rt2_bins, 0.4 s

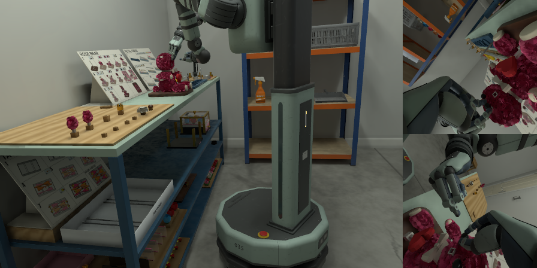R 581 6 979, 31 16 -94, -45 89 1, 2, tips 13 30 105, 13 54 106, 6 37 57, -8 35 51. L 529 -2 972, 96 29 0, -29 96 -4, 0, tips 18 -37 68, 15 -40 104, 5 -37 62, -8 -33 55. Base. Camera -654 1120 1026, 66 -69 -28, -73 -68 -7

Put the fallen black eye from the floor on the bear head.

0 130 129 129 128 127 125 255 128 128 128 128 128 128 128 128 128 128 128 128 128 128 128 128 128 128 255 128 128 128 128 128 128 128 128 128 128 128 128 128 128 128
